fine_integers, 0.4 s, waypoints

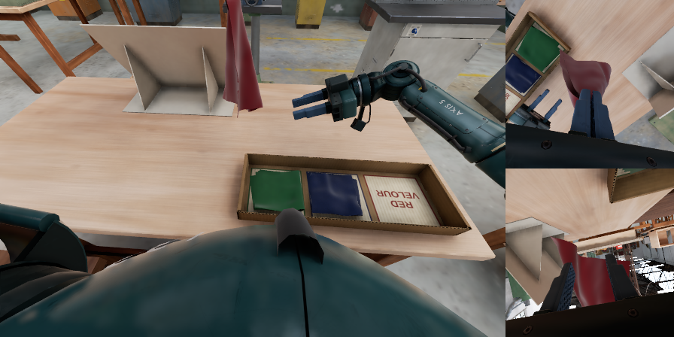R 527 -26 158, -8 92 -38, -100 -9 0, 40. L 514 143 377, 0 0 -100, 80 60 0, 2. Base. Head 10 52. Camera 103 13 441, 61 11 -79, 17 -98 0
52733,-2615,15817,-15610,14347,10541,4037,51367,14293,37715,14103,28070,0,181,0,0,0,1751,9075

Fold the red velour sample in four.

52693,-2432,16272,-15612,14340,10539,4037,51262,14243,37816,10513,29614,18,291,2,7,2,1728,9067
